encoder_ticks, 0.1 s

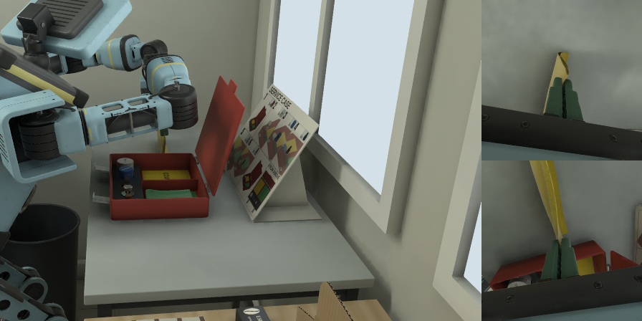R joints 130 13 -85 92 -88 98 11, 513 -17 947, 11 -5 -99, 91 -39 12, 2. L joints 128 32 -83 87 91 -95 -58, 590 167 948, 10 -5 -99, 92 -38 11, 2. Torso joints 333. Base. Camera -306 -1575 1533, 55 76 -36, 83 -56 7
3532,2201,1077,3092,1042,3160,2177,2,3500,2418,1106,3034,3083,967,1386,2,333,0,0,2048

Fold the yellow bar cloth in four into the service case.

3532,2198,1063,3134,1016,3151,2218,0,3487,2460,1106,3105,3062,1007,1413,0,334,0,0,2048
